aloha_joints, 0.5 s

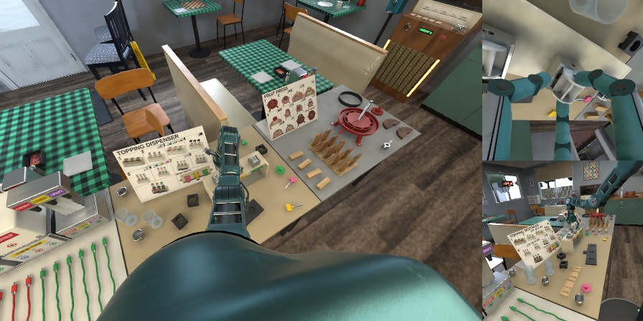R joints 22 37 58 18 -104 65, 548 -203 174, 5 -35 -93, 9 -93 36, 36, tips 0 -26 152, 24 14 153, -23 13 152. Torso joints 839. Base. Head -25 55. Camera 96 -30 923, 52 -24 -82, -42 -91 0
[0.385, 0.653, 1.017, 0.309, -1.811, 1.131, 0.25, 0.000, -0.026, 0.152, 0.024, 0.014, 0.153, -0.023, 0.013, 0.152, 0.839, 0.000, 0.000, 0.000, -0.438, 0.959]

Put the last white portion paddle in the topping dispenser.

[0.380, 0.673, 0.937, 0.296, -1.765, 1.130, 0.15, 0.000, -0.026, 0.153, 0.005, 0.003, 0.144, -0.006, 0.004, 0.145, 0.839, 0.000, 0.000, 0.000, -0.438, 0.959]
